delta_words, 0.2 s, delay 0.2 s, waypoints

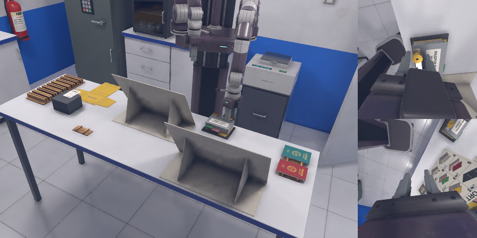R 95 593 1474, 0 100 0, 14 0 -99, 36. L 297 838 1273, 1 100 0, -74 0 -68, 36. Base. Camera 915, 2 56 83, 100 -3 0

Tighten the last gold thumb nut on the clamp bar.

R right 0 L down 1 near 1 ccw 29 B500500500
